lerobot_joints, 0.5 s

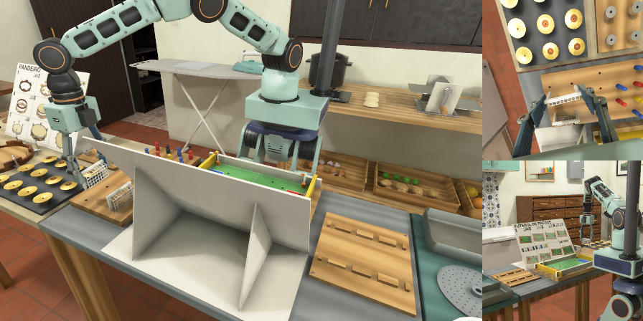R joints 17 59 -28 61 27 66 40, 583 -332 921, 0 0 -100, -100 -10 0, 76. Torso joints 380. Base. Camera 960 274 1296, -79 -36 -50, -42 91 1
{"j1.pos": 17.4, "j2.pos": 58.7, "j3.pos": -28.2, "j4.pos": 61.1, "j5.pos": 26.6, "j6.pos": 65.8, "j7.pos": 39.9, "grip.pos": 55, "t1.pos": 379.8, "forward.pos": 0.0, "left.pos": 0.0, "turn_left.pos": 0.0}

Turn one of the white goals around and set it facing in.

{"j1.pos": 17.5, "j2.pos": 51.9, "j3.pos": -24.4, "j4.pos": 69.4, "j5.pos": 21.6, "j6.pos": 63.0, "j7.pos": 19.3, "grip.pos": 48, "t1.pos": 379.7, "forward.pos": -0.1, "left.pos": 0.2, "turn_left.pos": 0.0}
